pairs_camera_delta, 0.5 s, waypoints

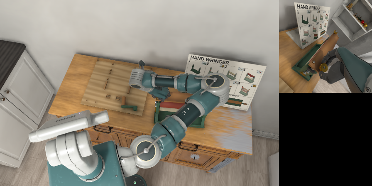R 101 17 1125, 2 49 87, 100 -4 0, 25, tips 15 25 124, 24 65 125, 6 65 126, -10 43 56, -22 42 51. Base. Camera 1256, -2 -48 -88

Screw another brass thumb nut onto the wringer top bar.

position x=-1 y=-1 z=+0 rotation rx=-1.0 ry=-23.8 rz=-41.5 grip=+6 thumb thumb_x=+0 thumb_y=-2 thumb_z=+0 index index_x=+0 index_y=+5 index_z=+0 middle middle_x=+0 middle_y=+5 middle_z=-1 ring ring_x=+0 ring_y=-1 ring_z=+1 little little_x=+0 little_y=+0 little_z=+0 | base forward=+0 left=+0 turn_left=+0.0
